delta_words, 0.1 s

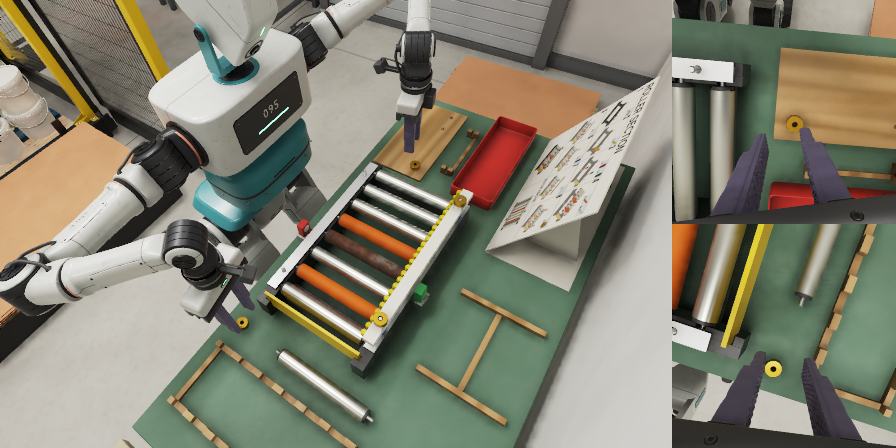R -272 777 336, 5 100 -4, -41 -1 -91, 42. L 114 764 779, 0 100 0, 38 0 93, 37. Base. Camera 885, -8 81 57, 99 10 0

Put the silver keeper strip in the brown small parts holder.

R right 37 up 11 near 31 tipnear 2 cw 5 tipright 4 L left 20 up 6 near 18 cw 9 B500500500
